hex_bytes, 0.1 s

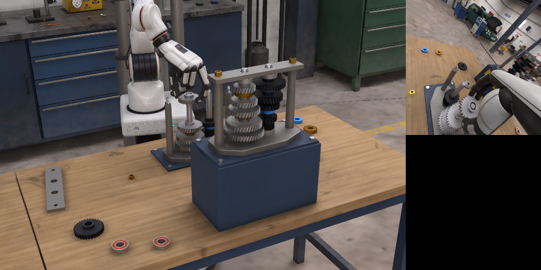R -62 648 1704, 0 100 0, 91 0 -41, 59, tips 22 24 177, 35 104 178, 9 105 178, -14 61 80, -31 60 72. Base. Camera 1676, -1 43 91, 100 2 0

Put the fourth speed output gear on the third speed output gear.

800801820800800800ACF800800800800800800800800800800800800800800800800800800
